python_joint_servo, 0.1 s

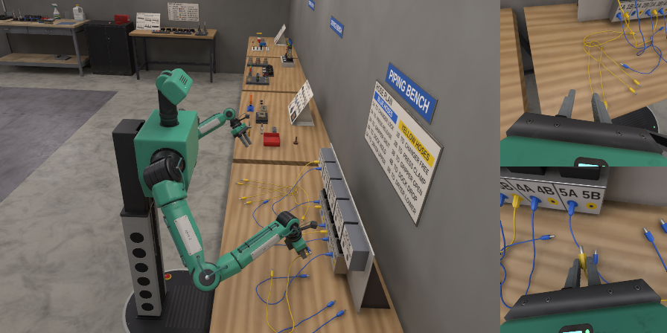R joints 29 35 -30 103 39 -85 15, 631 -251 108, 40 14 -91, 32 -95 -1, 13. L joints -26 41 52 120 78 -89 -32, 383 554 219, 55 -27 -79, -44 -90 0, 33. Torso joints 733. Base. Camera 387 -1402 1184, 1 87 -50, 100 1 3
right.servo_j([0.508, 0.608, -0.531, 1.806, 0.687, -1.486, 0.267])
right.gripper.move(0.013)
left.servo_j([-0.460, 0.713, 0.910, 2.100, 1.362, -1.551, -0.561])
left.gripper.move(0.033)
torso.move(0.733)
base.move(0.000, 0.000, 0.000)

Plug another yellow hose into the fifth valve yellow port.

right.servo_j([0.521, 0.533, -0.542, 1.764, 0.537, -1.532, 0.472])
right.gripper.move(0.000)
